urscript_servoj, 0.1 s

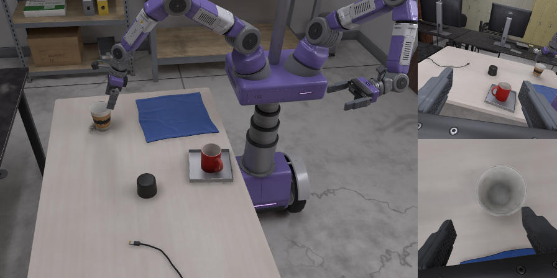R joints 73 31 -24 96 -135 -19 -41, 27 -715 168, 2 -34 -94, -100 -5 -1, 94. L joints 17 31 -3 121 69 73 27, 410 70 369, 14 -99 -10, -99 -14 1, 94. Torso joints 256. Camera 1356 -605 1084, -73 18 -66, 20 98 5
servoj([1.2799, 0.5429, -0.4207, 1.6801, -2.3593, -0.3341, -0.7210]) # right
rq_move(0) # right
servoj([0.2893, 0.5349, -0.0437, 2.1059, 1.2110, 1.2764, 0.4697]) # left
rq_move(0) # left
set_torso([0.256])

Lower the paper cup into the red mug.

servoj([1.2704, 0.6092, -0.4966, 1.5692, -2.3625, -0.3967, -0.6237]) # right
servoj([0.2900, 0.5352, -0.0439, 2.1054, 1.2102, 1.2778, 0.4696]) # left
